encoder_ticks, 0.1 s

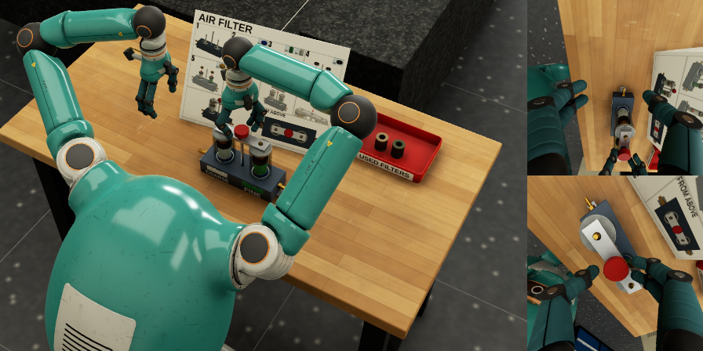R joints 151 47 -85 103 124 -89 116, 395 9 1021, 0 0 -100, 87 -49 0, 45, tips 0 -31 146, 12 31 146, -12 30 146. L joints 134 86 -62 123 -53 106 75, 359 213 1047, 0 -1 -100, 100 0 0, 79, tips 0 49 145, 12 -47 146, -12 -47 146. Torso joints 354. Base. Camera -653 -660 2337, 55 32 -77, 50 -86 0
3763,2587,1084,3220,3462,1039,3366,45,0,-31,146,12,31,146,-12,30,146,3578,3030,1338,3453,1442,3252,2904,79,0,49,145,12,-47,146,-12,-47,146,354,0,0,2048

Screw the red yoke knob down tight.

3779,2597,1100,3202,3482,1008,3354,57,0,-41,146,12,40,147,-12,40,147,3578,3030,1338,3453,1443,3252,2904,78,0,49,146,12,-47,147,-12,-47,147,354,0,0,2048
